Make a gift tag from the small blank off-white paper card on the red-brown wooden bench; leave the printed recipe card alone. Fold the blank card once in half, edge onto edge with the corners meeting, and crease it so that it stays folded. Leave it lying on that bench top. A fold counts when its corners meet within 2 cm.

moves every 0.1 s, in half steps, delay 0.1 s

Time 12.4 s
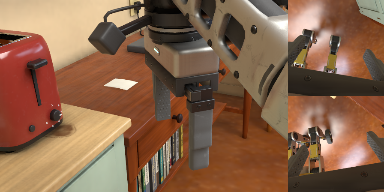C524 R509547420500600500473500596110e563507465 L511560343500600500473500596110e541533284

hold
R497502508500506500500
R491506523500518500500
R481516552497538500500
R472524583494562500500
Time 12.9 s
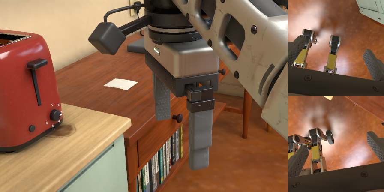C524 R507548425500600499487501599110e563510467 L511560343500600500473500596110e541533284

R467530603493576501500e522538523
R464534609493582501500e534506512
R461536609491584503500e530500507
R457540610491584506500e517512509
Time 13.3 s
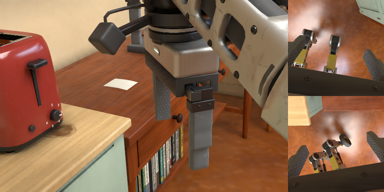C524 R499555447497600493544508589110e569515471 L511560343500600500473500596110e541533284

R455544611491584508500e511518509
R457546610491586511500e510516507
R458548609493586513500e504510504
R458548609494584517500e501510504
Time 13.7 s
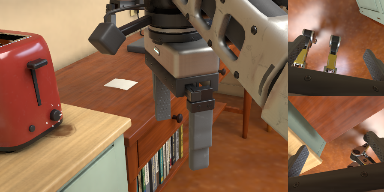C524 R490565471485598491588517545110e570519472 L511560343500600500473500596110e541533284

R460554607498584518500
R460558607500586520500
R461564603503584520500
R465568599505582520500
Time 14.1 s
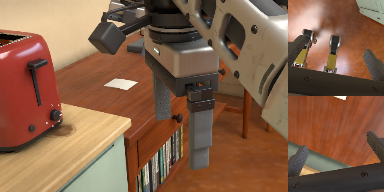C524 R482578493470595505594530486110e568523473 L511560343500600500473500596110e541533284

R474558579506566517500
R484540552504544513500
R491520528504524507500
R496508510503510503500
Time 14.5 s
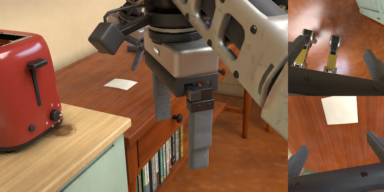C524 R478588506466592519581538455110e565528473 L511560343500600500473500596110e541533284

hold
hold
R500500503
R494510514
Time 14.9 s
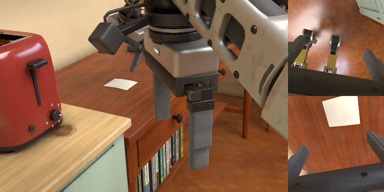C524 R478588506466592519580539455110e565528473 L511560343500600500473500596110e541533284

R488520525
R481532541499500499500
R480540551
R487554547500500497500
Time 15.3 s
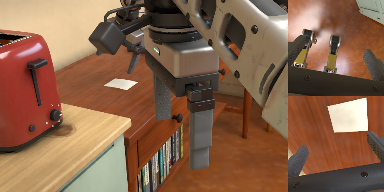C524 R475594514467592518580538454110e558544472 L511560343500600500473500596110e541533284

R488552534500500497500
R490538521
R494526511
R499512507501500499500
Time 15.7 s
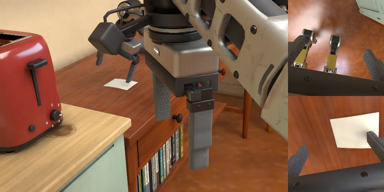C524 R473603519468593518581537454110e550553468 L511560343500600500473500596110e541533284

hold
R497500500
hold
hold
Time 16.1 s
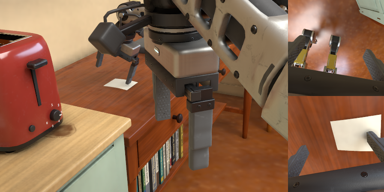C524 R473603519468593518581536454110e548554467 L511560343500600500473500596110e541533284

hold
R501502501501500501500
R501506501
R501510501
R500512500
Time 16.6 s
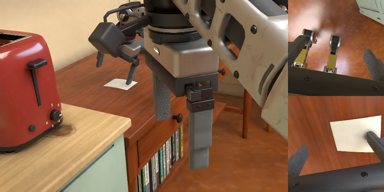C524 R473604519468593519581537455110e549554467 L511560343500600500473500596110e541533284

R500500500
hold
hold
hold
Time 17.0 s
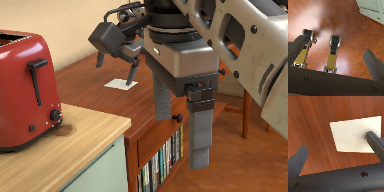C524 R473604519468593519581537455110e549554467 L511560343500600500473500596110e541533284

hold
hold
R499502499500500503500
R499504496499500501500
R503508489497500497500
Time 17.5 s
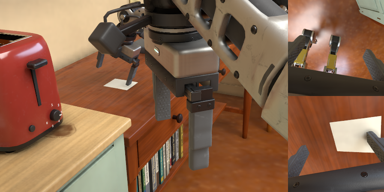C524 R473604519467593518581538455109e550554468 L511560343500600500473500596110e541533284

R510510485494500491500
R521516473490500484500
R530520465487500479500
R536522459486500474500
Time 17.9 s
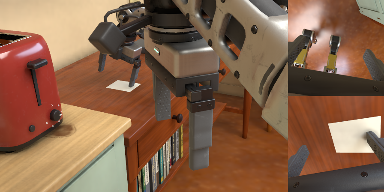C524 R477606514477597512584526453109e550554468 L511560343500600500473500596110e541533284

R534522461487500476500
R529518469490500482500
R520514480492500489500
R510504490494500494500
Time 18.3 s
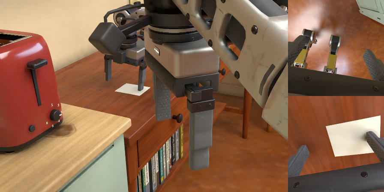C524 R483609507491599505587510451109e550554468 L511560343500600500473500596110e541533284

R504494496
R511490494499500496500
R523494489496500493500
R528502483494500491500
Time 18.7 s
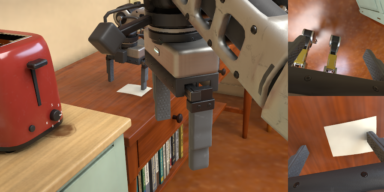C524 R486608506494600502587506451110e552553469 L511560343500600500473500596110e541533284

R528510483494500489500
R517508489
hold
hold
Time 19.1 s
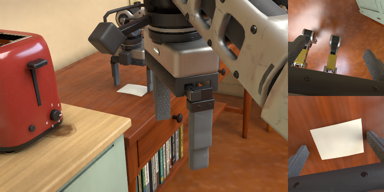C524 R490609503500600500587500451110e554552470 L511560343500600500473500596110e541533284

hold
R501502499
R500506494
R500506492
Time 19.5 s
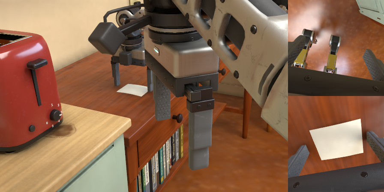C524 R490609503499600500587501451110e554552470 L511560343500600500473500596110e541533284

R499508493
R500508497
R499510499
R500500500
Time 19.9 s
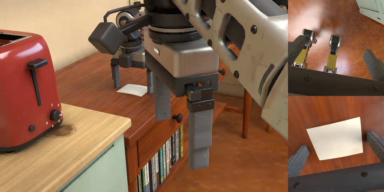C524 R490611502499600500587501451110e555552470 L511560343500600500473500596110e541533284

hold
hold
hold
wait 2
R500502500500500500494
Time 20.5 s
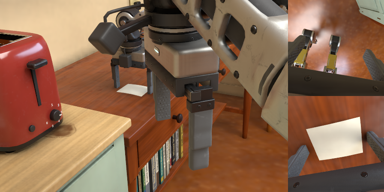C524 R490611502499600500587500451110e555552470 L511560343500600500473500596110e541533284

R500504500500500500481
R499504501
R497504503500500500490
R497504503500500500490
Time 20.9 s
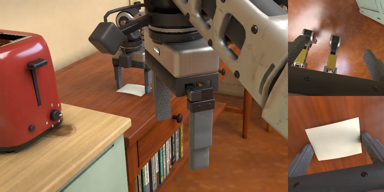C524 R490610502500600500587500451082e554552470 L511560343500600500473500596110e541533284

R497504503500500503490
R496504504500500503490
R496504501500500500490
R494504503500500500490
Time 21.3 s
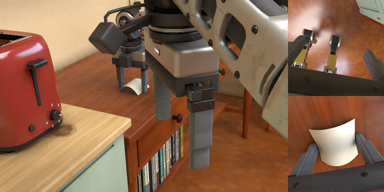C524 R489611502499600500587500451063e554553470 L511560343500600500473500596110e541533284

R496504501500500500490
R496502501501500501490
R496502501500500500490
R496502501500500500490
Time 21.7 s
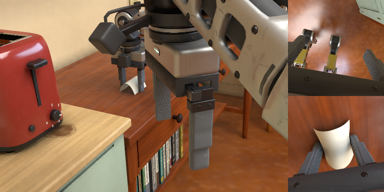C524 R489611503500600500587500451047e552553469 L511560343500600500473500596110e541533284

R496502501500500500490
R499502501501500501490
R497502500499500501490
R499502501499500501490
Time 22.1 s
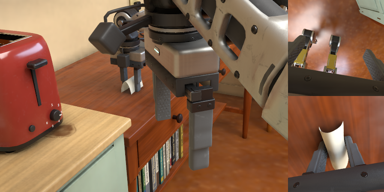C524 R488611503500600500587500451029e552554469 L511560343500600500473500596110e541533284

R497502500500500500490
R499502501500500500490
R499502501500500500490
R500502500500500500492
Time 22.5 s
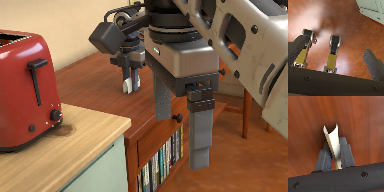C524 R488611503499600499587500451009e551554468 L511560343500600500473500596110e541533284

R500502500500500500495
hold
hold
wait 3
R500502500500500500540
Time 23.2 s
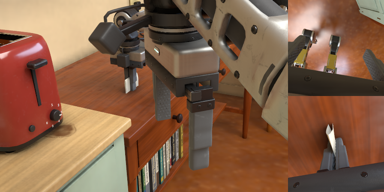C524 R488611503500600499587500451002e552554468 L511560343500600500473500596110e541533284

R500502500500500500540
R500502500500500500533
hold
hold
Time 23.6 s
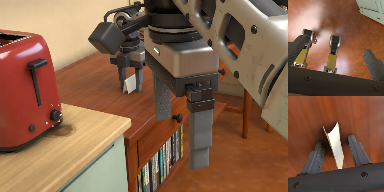C524 R488611503500600500587500451046e552554468 L511560343500600500473500596110e541533284

R501488499
R504472496
R511462494
R520462492
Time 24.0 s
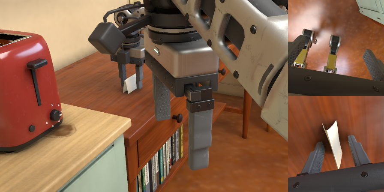C524 R489606502499600500587500451046e554551470 L511560343500600500473500596110e541533284

R523472489
R524484485500500500493
R524494485
R526498486500500500488
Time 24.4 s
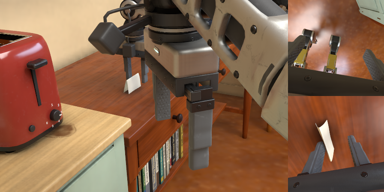C524 R494602499500600500587501451039e561534473 L511560343500600500473500596110e541533284

R526504486
R524508487
R516506493
R506502497
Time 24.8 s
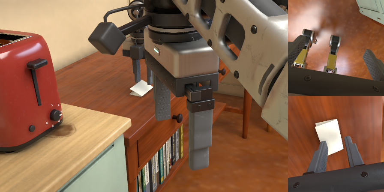C524 R499603497499600500587501451032e564526473 L511560343500600500473500596110e541533284

hold
hold
R510502513500500500468
R518508524
R518516524
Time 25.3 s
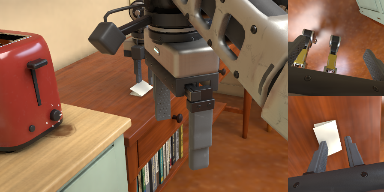C524 R500603498499600500587501451018e564525473 L511560343500600500473500596110e541533284

R513522518
R507528510
R503532503
R501526501
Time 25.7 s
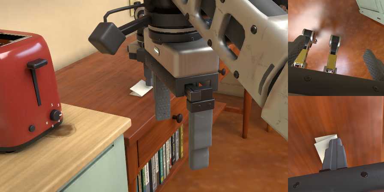C524 R503609501499600500587501451000e564528473 L511560343500600500473500596110e541533284

R501518501
hold
hold
R500496500499500499500
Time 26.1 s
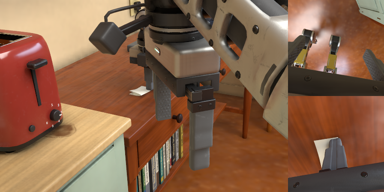C524 R503610502499600500587501451000e564528473 L511560343500600500473500596110e541533284

R500482497
R490474479
R481476460
R475492455
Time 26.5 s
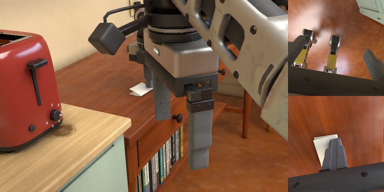C524 R501607498499600500587500451000e564526473 L511560343500600500473500596110e541533284

R473508459
R483520474
R493524490
R499522499
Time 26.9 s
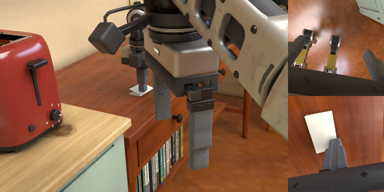C524 R497609491500600500587500451000e562529473 L511560343500600500473500596110e541533284

R500518500
hold
hold
hold
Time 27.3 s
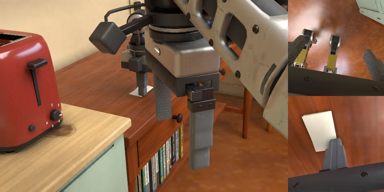C524 R497610491499600500587501451000e562530473 L511560343500600500473500596110e541533284

R501496501
R501478501
R501456501
R500438500
R499430501
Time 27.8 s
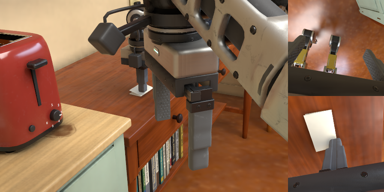C524 R497604492499600500587501451000e564526473 L511560343500600500473500596110e541533284

R499430501500500500540
R500440500500500500540
R501454499500500500540
R500474500500500500540
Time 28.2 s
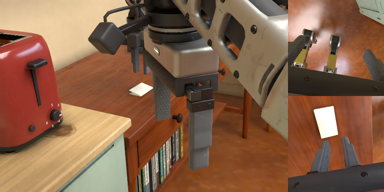C524 R497590492499600500587501451049e565520472 L511560343500600500473500596110e541533284

R500492500500500500540
R500500500500500500533
hold
R500500500
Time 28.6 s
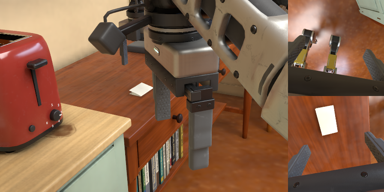C524 R497588492499600500587501451110e566520472 L511560343500600500473500596110e541533284

hold
hold
hold
hold
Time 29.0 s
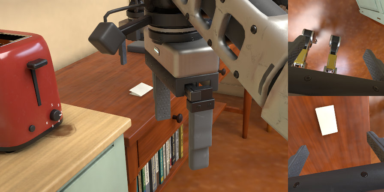C524 R497588492499600500587501451110e566520472 L511560343500600500473500596110e541533284

hold
hold
hold
hold
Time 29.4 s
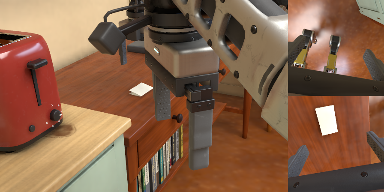C524 R497588492499600500587501451110e566520472 L511560343500600500473500596110e541533284

done
